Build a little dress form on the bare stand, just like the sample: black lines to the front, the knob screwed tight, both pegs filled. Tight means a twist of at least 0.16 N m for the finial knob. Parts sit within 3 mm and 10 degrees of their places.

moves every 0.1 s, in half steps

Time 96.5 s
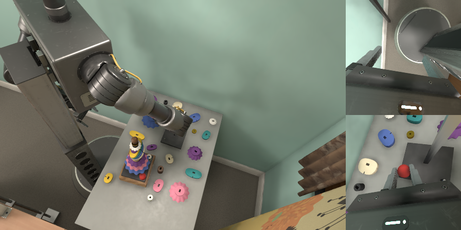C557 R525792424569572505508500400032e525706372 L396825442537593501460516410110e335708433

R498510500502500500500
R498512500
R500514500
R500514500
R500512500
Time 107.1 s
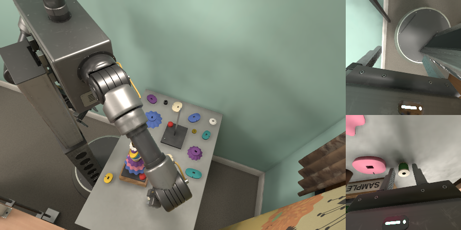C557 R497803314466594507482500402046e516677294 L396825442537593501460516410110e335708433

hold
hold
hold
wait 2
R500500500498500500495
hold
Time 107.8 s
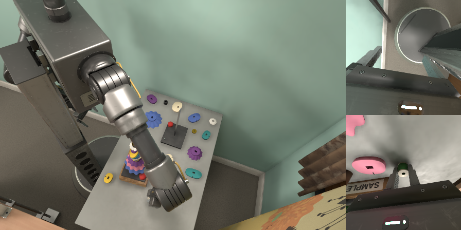C557 R497803314466594506482500402025e516677294 L396825442537593501460516410110e335708433

hold
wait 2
R500486500
R500468502
R501440512
R505418530502504500500
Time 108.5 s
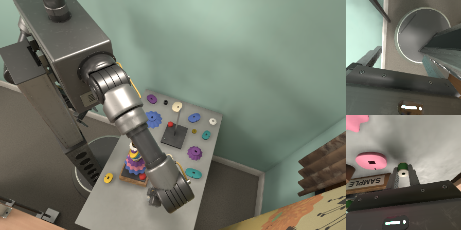C557 R497797314466594506482499402025e517672292 L396825442537593501460516410110e335708433

R509402555502514500500
R514400577500526500500
R519410599500540500500
R522426615500550500500
R524448625502554502500
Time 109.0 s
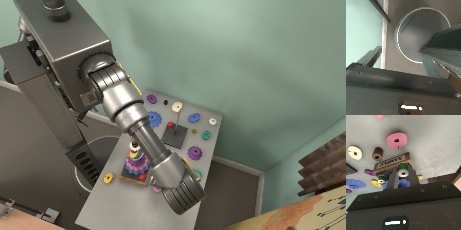C557 R501775334470594514458500409025e522657289 L396825442537593501460516410110e335708433

R528468632502556502500
R527492636502556500500
R527512638500556500500
R528534634500556500500e507590554
R530548628500554500500
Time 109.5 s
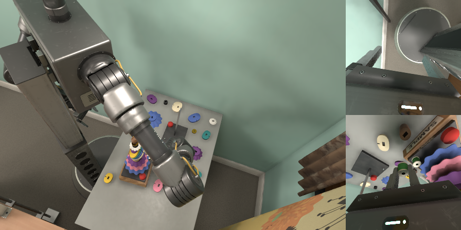C557 R507773363478594526424500435025e524672298 L396825442537593501460516410110e335708433

R528560620500550500500
R525566613500544500500
R519566603500530498500
R516560589500516498500
R513544565
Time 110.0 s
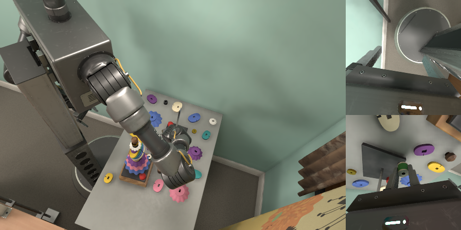C557 R514788391488594532406500465025e522694316 L396825442537593501460516410110e335708433

R508526542
R503512520
hold
hold
hold
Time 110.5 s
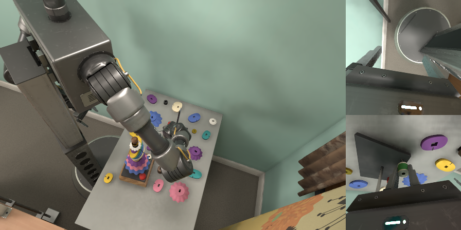C557 R515793399489594532406500467025e522698321 L396825442537593501460516410110e335708433

hold
hold
hold
R498498496
R496500494
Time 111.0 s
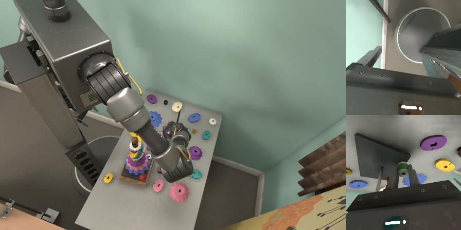C557 R515793399489594532406500466025e522698321 L396825442537593501460516410110e335708433

hold
R498500498
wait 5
R502502502
R504506504
R504508506
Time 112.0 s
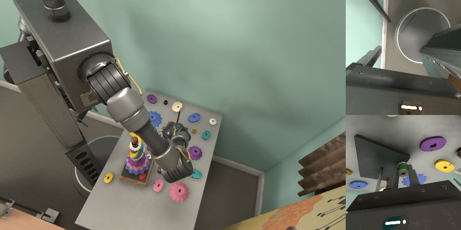C557 R515794399489594532406500466025e521698321 L396825442537593501460516410110e335708433

R504508506
R502510504
R500512502
R498512500
R500512500
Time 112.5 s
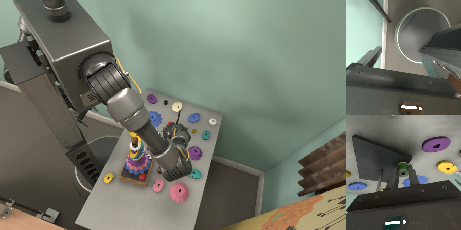C557 R515796399489594532406500467025e521699322 L396825442537593501460516410110e335708433

R500514502
R500514502
R500510502
hold
hold
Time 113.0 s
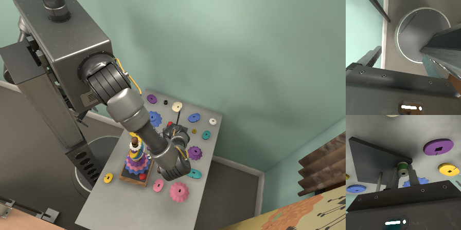C557 R515799399489594532406500466025e520701323 L396825442537593501460516410110e335708433

hold
hold
R500502502500500500515
hold
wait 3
R500500498
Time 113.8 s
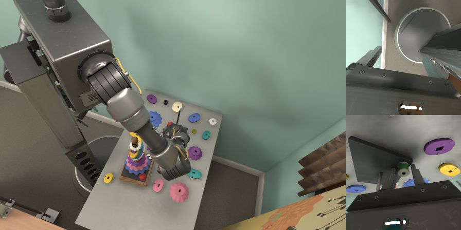C557 R515799400489594532406500466040e520701323 L396825442537593501460516410110e335708433

hold
hold
hold
R502488496
R502472490
R505446476502498500500
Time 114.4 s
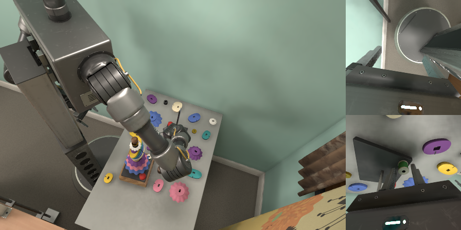C557 R516797399489594532406500466040e521699322 L396825442537593501460516410110e335708433

R504430460504494502504
R499430432510472506500
R490444409517450511509
R485460395523432515500
R481472391525426519500
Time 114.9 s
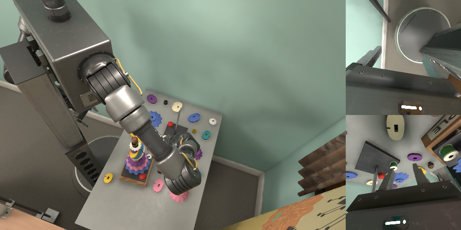C557 R514782379470588536423500436049e525683307 L396825442537593501460516410110e335708434

R481482389523424523500
R480492387519426525500
R483506395513438523500
R485520407509452518506
R489528437503472512500
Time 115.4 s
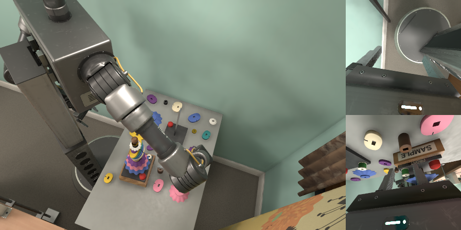C557 R510782353439576523466501406050e529679308 L396825442537593501460516410110e335708433

R496528468502488506500
R496520490500496502497
hold
hold
hold
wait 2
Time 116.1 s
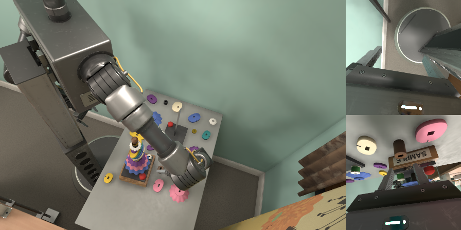C557 R509786351437575521469500405052e529682311 L396825442537593501460516410110e335708433

hold
R500510500
R500524502498500500500
R498544502498502498500
R498556502
R496552500
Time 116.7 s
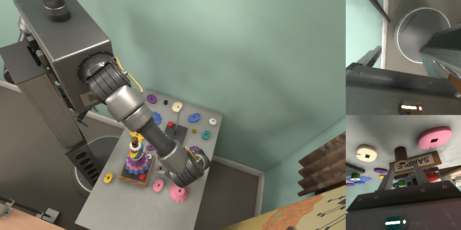C557 R509793351438576521468500405052e528687315 L396825442537593501460516410110e335708433

R498536502
R500518502
R500508500
R500504500
hold
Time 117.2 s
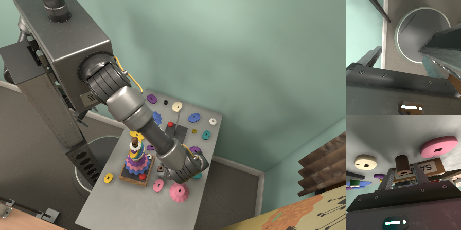C557 R509798351438576521468500405052e527691319 L396825442537593501460516410110e335708433

hold
R500498500500500500479
hold
R500500500
hold
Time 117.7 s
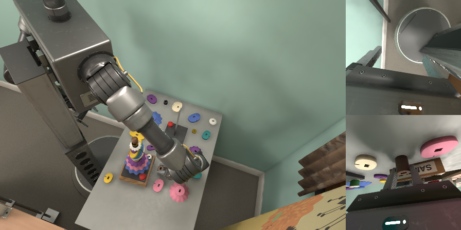C557 R509798351438576521468500405033e527691319 L396825442537593501460516410110e335708433

R500500500500500500497
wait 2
R500488500
R500470500
R500440500
R500414502
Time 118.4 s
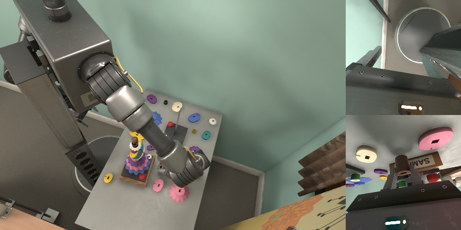C557 R509793352438576521468500405033e528686315 L396825442537593501460516410110e335708433

R502392506
R503376514
R507370522
R509370526
R512374535
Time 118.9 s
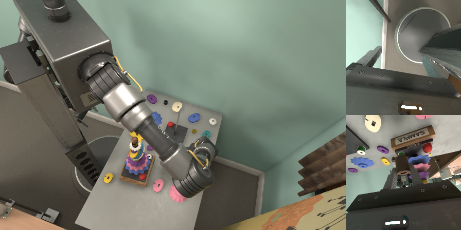C557 R510763355439576521468500405033e531667302 L396825442537593501460516410110e335708433

R514378541
R518380551
R521384559
R525392569e531472526
R528398579e540474540
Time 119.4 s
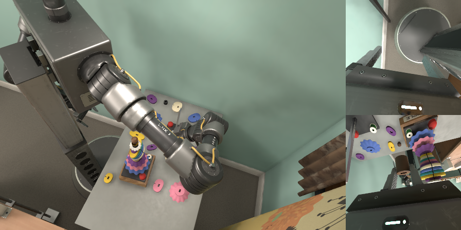C557 R515732369439576521468500405033e535656302 L396825442537593501460516410110e335708433

R532408592e551474559
R535420600e557472573
R539438612e562472591
R540458614e559470601
R537484608e551474601
